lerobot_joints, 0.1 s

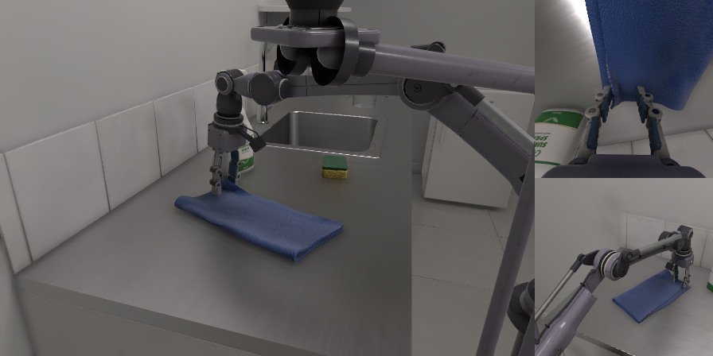R joints -29 56 97 -1 83 5, 593 318 32, 11 4 -99, -40 91 -1, 39. Camera -218 620 405, 82 -42 -38, -45 -89 1
{"j1.pos": -28.6, "j2.pos": 56.0, "j3.pos": 97.5, "j4.pos": -1.1, "j5.pos": 83.1, "j6.pos": 4.9, "grip.pos": 37}

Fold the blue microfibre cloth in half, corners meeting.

{"j1.pos": -27.6, "j2.pos": 54.8, "j3.pos": 95.2, "j4.pos": -0.9, "j5.pos": 83.1, "j6.pos": 3.8, "grip.pos": 37}
